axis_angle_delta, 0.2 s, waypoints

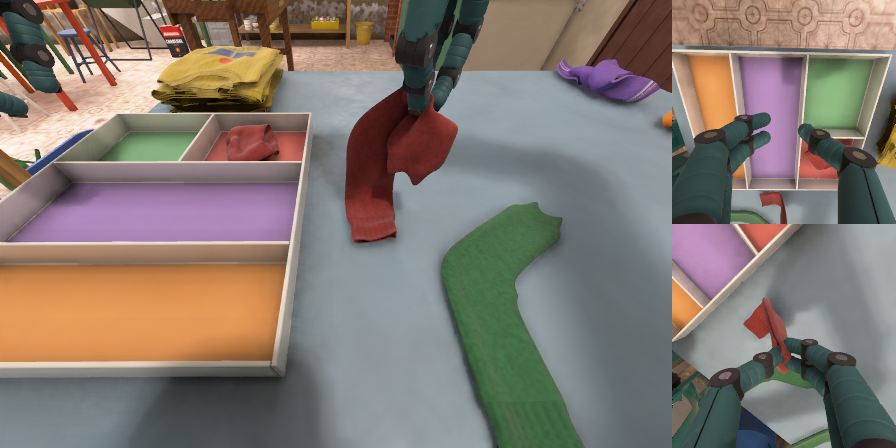R 408 -76 133, 0 0 -100, 82 -57 0, 0, tips 0 -8 144, 12 7 146, -12 7 146. L 410 272 138, 1 0 -100, 100 -3 1, 30, tips 0 24 146, 12 -23 147, -12 -22 147. Base. Head 0 49. Camera 186 0 214, 66 0 -75, 0 -100 0

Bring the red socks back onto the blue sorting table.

right position: 1.5 -0.2 -1.3; rotation: 0.19 -0.96 0.20 0.1; thumb: 0.0 0.5 -0.2; index: 0.0 -0.5 -0.2; middle: 0.0 -0.4 -0.1
left position: 0.0 0.0 0.0; gripper: 3.0; thumb: 0.0 0.0 0.0; index: 0.0 0.0 0.0; middle: 0.0 0.0 0.0
base: 0.0 0.0 0.0
